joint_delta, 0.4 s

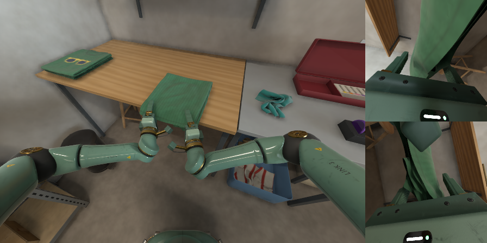R joints 78 19 -111 104 -4 -105 53, 589 -20 -7, 99 16 0, 0 -1 100, 81. L joints 69 33 -94 100 -14 -91 45, 649 142 -10, 100 3 0, 0 0 -100, 87. Torso joints 167. Base. Head 0 50. Camera 226 0 413, 64 0 -77, 0 -100 0

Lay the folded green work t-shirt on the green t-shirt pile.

R499503504510503495495494 L498506504517505492493494
